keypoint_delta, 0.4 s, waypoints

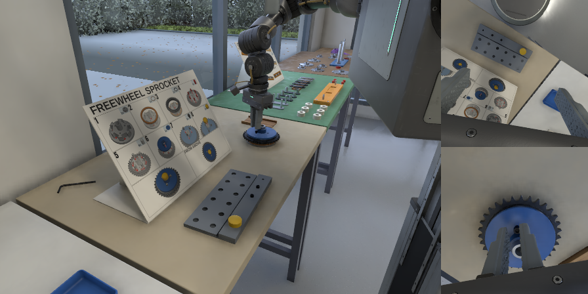R 125 407 974, 0 100 0, -52 0 85, 15. L 90 13 566, 0 100 0, -19 0 -98, 110. Base. Camera 1358, 0 45 89, 100 0 0

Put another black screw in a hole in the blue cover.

R495485426515500508484500491 L500500499 B500500500
